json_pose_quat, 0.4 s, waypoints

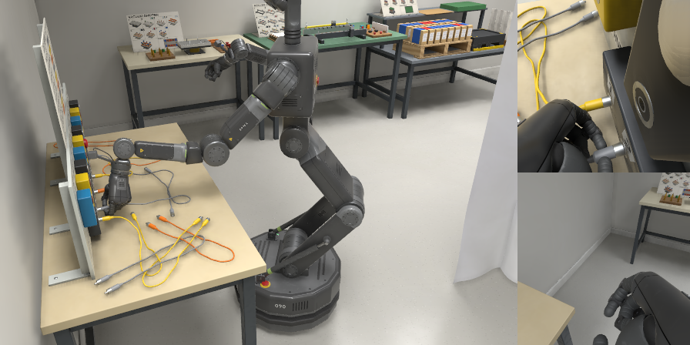R 428 -304 236, 43 36 -83, 64 -77 0, 12, tips 17 28 106, 17 66 108, 6 44 74, -10 40 66, -21 39 60. L 561 556 47, 58 -2 -82, 55 -73 40, 2, tips 17 -34 106, 18 -57 109, 7 -45 63, -10 -43 56, -22 -42 51. Base. Camera -183 1713 880, 16 -86 -48, -98 -17 -2
{"right": {"position": [0.428, -0.304, 0.236], "rotation": [0.100, -0.900, -0.325, -0.274], "gripper": 0.012, "thumb": [0.017, 0.028, 0.106], "index": [0.017, 0.066, 0.108], "middle": [0.006, 0.044, 0.074], "ring": [-0.010, 0.040, 0.066], "little": [-0.021, 0.039, 0.060]}, "left": {"position": [0.561, 0.556, 0.047], "rotation": [0.117, 0.888, 0.347, 0.278], "gripper": 0.002, "thumb": [0.017, -0.034, 0.106], "index": [0.018, -0.057, 0.109], "middle": [0.007, -0.045, 0.063], "ring": [-0.010, -0.043, 0.056], "little": [-0.022, -0.042, 0.051]}, "base": [0.000, 0.000, 0.000]}

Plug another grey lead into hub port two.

{"right": {"middle": [0.006, 0.044, 0.073], "ring": [-0.010, 0.040, 0.065]}, "left": {"position": [0.566, 0.560, 0.049], "rotation": [0.117, 0.887, 0.347, 0.280], "gripper": 0.000, "thumb": [0.021, -0.051, 0.097], "index": [0.022, -0.040, 0.098], "middle": [0.007, -0.045, 0.062], "ring": [-0.010, -0.042, 0.056]}}
